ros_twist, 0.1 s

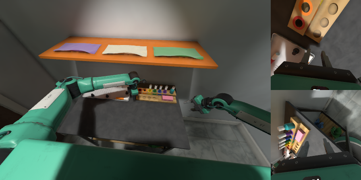R 514 -342 94, 35 35 -87, -62 -61 -50, 50. L 590 72 60, 2 5 -100, -93 -37 -4, 38. Base. Head 6 49. Camera 133 6 669, 65 7 -75, 10 -100 0

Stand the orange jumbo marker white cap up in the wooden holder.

right_twist: {linear: {x: 0.000, y: 0.000, z: 0.000}, angular: {x: 0.00, y: 0.00, z: 0.00}}
right_gripper: {position: 0.050}
left_twist: {linear: {x: -0.003, y: 0.108, z: -0.023}, angular: {x: 0.21, y: 0.12, z: -0.66}}
left_gripper: {position: 0.034}
cmd_vel: {linear: {x: 0.000, y: 0.000}, angular: {z: 0.00}}
head: {pan: 0.00, tilt: 0.00}
